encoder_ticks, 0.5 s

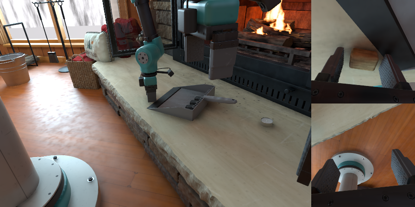R joints -14 78 95 -60 22 49, 621 0 575, 0 0 -100, 40 -91 0, 94. L joints 49 94 66 110 -14 -145, 407 453 276, 0 0 -100, 30 -95 0, 65. Camera 599 -377 695, -18 86 -48, 98 17 -7
1890,2940,3130,1360,2304,2609,94,2611,3115,2799,3305,1891,399,65

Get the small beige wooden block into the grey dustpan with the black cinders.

1890,2940,3130,1360,2304,2609,94,2611,3115,2799,3305,1891,399,5
